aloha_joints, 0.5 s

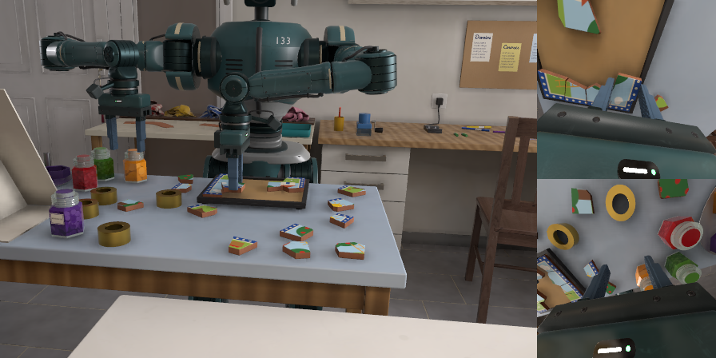R joints 95 80 -93 135 -88 91 69, 311 -299 112, 0 0 -100, -24 -97 0, 61. L joints 88 10 -97 99 -93 83 -5, 377 -37 50, 0 0 -100, 100 -9 0, 43. Torso joints 355. Base. Camera 1405 65 343, -96 -3 -27, -3 100 2
[1.530, 0.167, -1.692, 1.735, -1.629, 1.453, -0.087, 0.39, 1.653, 1.404, -1.617, 2.354, -1.534, 1.588, 1.197, 0.56, 0.355, 0.000, 0.000, 0.000]

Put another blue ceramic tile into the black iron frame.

[1.504, 0.159, -1.714, 1.722, -1.657, 1.431, -0.093, 0.34, 1.653, 1.404, -1.617, 2.354, -1.534, 1.588, 1.197, 0.56, 0.355, 0.000, 0.000, 0.000]
